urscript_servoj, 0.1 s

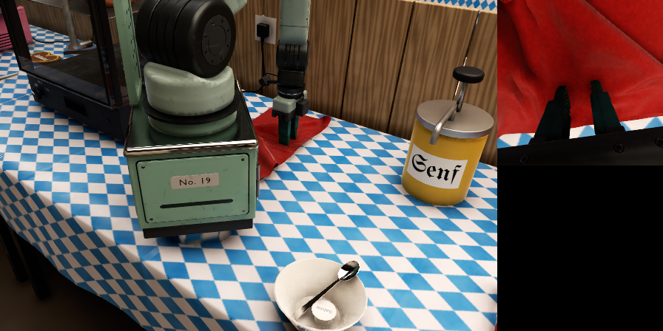R joints -48 55 2 121 -21 4 113, 245 262 14, 0 0 -100, 68 73 0, 28. Camera -2 -694 573, 12 82 -55, 99 -14 0
servoj([-0.8435, 0.9640, 0.0331, 2.1091, -0.3690, 0.0728, 1.9763])
rq_move(180)

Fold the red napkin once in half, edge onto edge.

servoj([-0.8433, 0.9663, 0.0327, 2.1079, -0.3691, 0.0716, 1.9758])
rq_move(202)
